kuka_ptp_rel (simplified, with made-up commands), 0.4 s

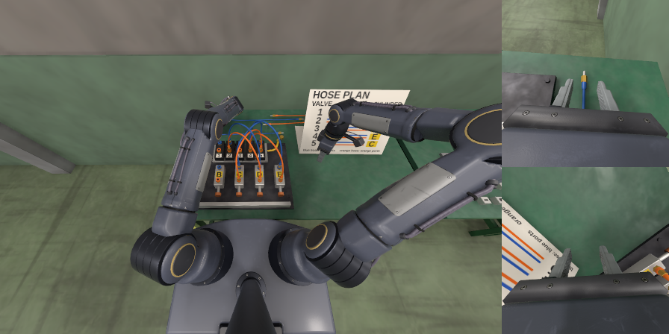R joints 34 31 34 102 -47 63 -29, 441 -311 121, -6 -7 -100, -79 62 0, 49. L joints -16 81 -18 42 -51 80 -60, 654 243 56, 1 77 -64, 100 -2 0, 42. Torso joints 568. Base. Head 0 60. Camera 41 -1 715, 50 0 -87, 0 -100 0

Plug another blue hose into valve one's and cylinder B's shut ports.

L: PTP_REL {A1 2.27, A2 2.58, A3 -0.34, A4 -2.59, A5 0.32, A6 -0.25, A7 0.50}
L: GRIP(22.3)
